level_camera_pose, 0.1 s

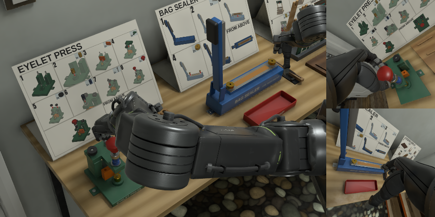R 339 660 909, 0 100 0, -5 0 100, 81, tips 13 -10 103, 18 89 104, 3 89 105, -11 90 102, -24 88 86. L -117 758 688, 0 100 0, 74 0 -67, 34, tips 12 -14 104, 19 -61 105, 5 -61 105, -8 -36 47, -18 -35 43. Base. Camera 939, 1 68 73, 100 -1 0
R585665477500600500495500600081t500500500i500500500m500500500r500500500l500500500 L471690422500600500574500433034t500500500i500500500m500500500r500500500l500500500 B500500500

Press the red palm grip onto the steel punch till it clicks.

L471690422500600500574500433019t503467489i498517495m500515494
